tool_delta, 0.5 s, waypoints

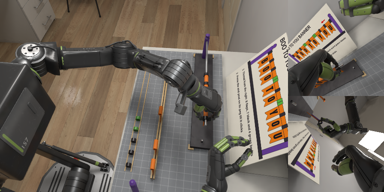R 220 606 256, 91 -12 40, -42 -27 87, 6, tips 15 36 124, 21 58 125, 4 58 125, -13 58 122, -28 60 109. L 156 710 414, 0 100 0, -99 0 16, 6, tips 16 -32 124, 16 -62 126, 7 -45 63, -10 -43 56, -21 -42 51. Base. Camera 844, -6 81 59, 100 7 0

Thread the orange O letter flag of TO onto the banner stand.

R500500500500500500501i500499500m500500500r500500500l500500500 L500500500500500500509t499507500i499494500m500502508r500502506l500502504 B500500500
